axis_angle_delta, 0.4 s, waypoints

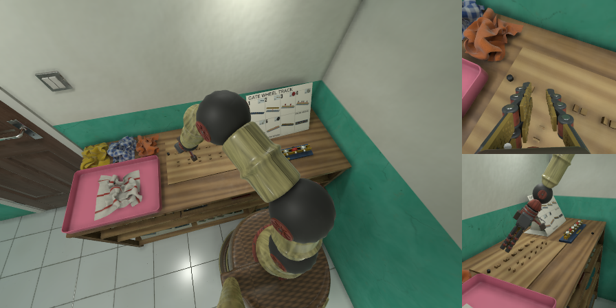R 646 312 104, 52 26 -81, 45 -90 0, 23. Base. Camera 44 178 933, 50 -13 -85, -25 -97 0

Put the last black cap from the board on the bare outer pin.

position: 2.2 8.0 -3.2; rotation: 0.45 -0.83 0.32 15.2; gripper: 2.4
